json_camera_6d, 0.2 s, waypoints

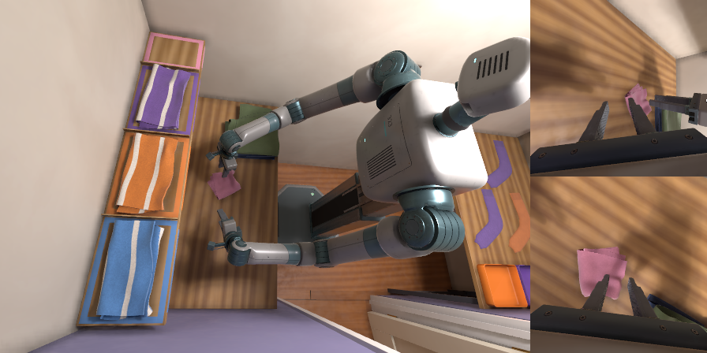R -203 -29 1213, -27 42 87, -36 -88 32, 43. L -192 177 1100, -39 -34 85, -4 -92 -39, 46. Base. Camera 1202, 17 -34 -92
{"right": {"position": [-0.203, -0.029, 1.213], "rotation": [-0.894, 0.230, -0.385, -0.362, -0.877, 0.317], "gripper": 0.043}, "left": {"position": [-0.192, 0.177, 1.100], "rotation": [-0.921, 0.190, -0.341, -0.044, -0.919, -0.391], "gripper": 0.046}, "base": [0.000, 0.000, 0.000]}

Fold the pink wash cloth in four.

{"right": {"position": [-0.202, -0.022, 1.224], "rotation": [-0.923, 0.165, -0.347, -0.289, -0.893, 0.346], "gripper": 0.046}, "left": {"position": [-0.192, 0.177, 1.100], "rotation": [-0.921, 0.190, -0.341, -0.044, -0.919, -0.391], "gripper": 0.046}, "base": [0.000, 0.000, 0.000]}
